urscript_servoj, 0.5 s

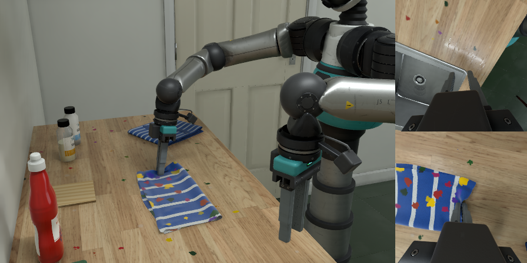R joints 71 40 -86 89 71 -72 44, 479 -142 925, 16 7 -98, 12 -99 -5, 3. L joints 87 77 -85 101 90 -92 -37, 368 376 1050, 0 0 -100, -87 -49 0, 30. Torso joints 329. Camera 685 864 1445, -28 -89 -37, -95 30 0
servoj([1.2441, 0.6899, -1.5042, 1.5456, 1.2427, -1.2636, 0.7714]) # right
rq_move(245) # right
servoj([1.5110, 1.3490, -1.4789, 1.7599, 1.5636, -1.6091, -0.6529]) # left
rq_move(160) # left
set_torso([0.329])

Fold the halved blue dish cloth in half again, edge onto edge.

servoj([1.3062, 0.6324, -1.4752, 1.5809, 1.2749, -1.3714, 0.8599]) # right
rq_move(255) # right
